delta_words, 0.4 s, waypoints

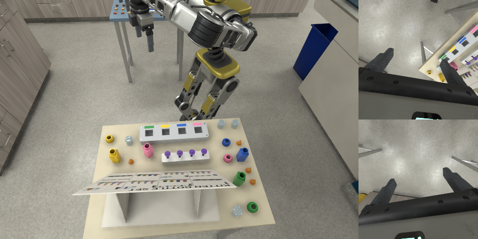R -293 487 1142, 0 100 0, 49 0 -87, 110. L -133 453 732, 0 100 0, 50 0 -87, 110. Base. Camera 1614, 2 81 59, 100 -2 0

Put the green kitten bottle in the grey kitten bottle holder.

R left 1 near 1 tipaway 0 L down 1 near 2 tipaway 0 B605505559
